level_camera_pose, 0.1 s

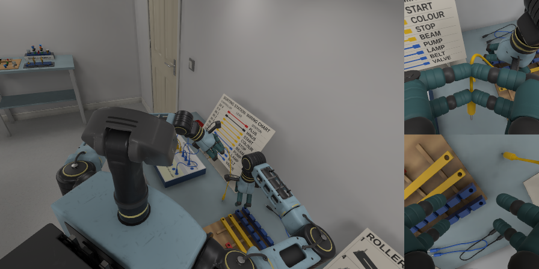R 233 731 576, -2 100 2, 12 -2 99, 56, tips 19 -37 119, 19 36 119, -19 36 119, -19 -37 119. L 128 547 660, 73 67 17, 22 0 -98, 0, tips 19 5 109, 19 -6 109, -19 -6 108, -19 7 108. Base. Camera 862, 5 58 81, 100 -9 0
R558683394498600502512498599056t500500500i500500500m500500500r500500500 L532637415573567517522500402000t500500500i500500500m500500500r500500500 B500500500

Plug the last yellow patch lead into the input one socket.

R560685394500600500509500600057t500500499m500501500 L530640415573567516521500402000t500493495i500510492m500509493r500492493
